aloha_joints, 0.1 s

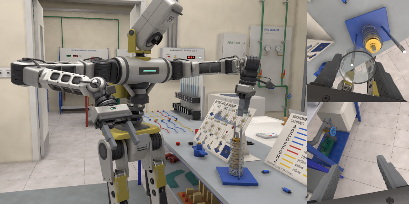R joints 75 90 -87 128 47 -48 -126, 454 -360 257, 72 1 -69, 1 -100 0, 65. L joints 96 51 -92 96 -80 96 61, 446 244 281, -12 -3 -99, 26 -96 0, 57. Torso joints 479. Base. Camera 1091 -775 476, -77 63 -13, 63 78 1
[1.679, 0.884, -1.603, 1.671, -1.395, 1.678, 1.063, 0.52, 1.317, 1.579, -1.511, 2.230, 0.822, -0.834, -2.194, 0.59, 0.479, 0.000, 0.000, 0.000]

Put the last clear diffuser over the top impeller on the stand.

[1.662, 0.833, -1.602, 1.797, -1.456, 1.612, 1.187, 0.43, 1.317, 1.578, -1.510, 2.230, 0.823, -0.834, -2.194, 0.59, 0.478, 0.000, 0.000, 0.000]
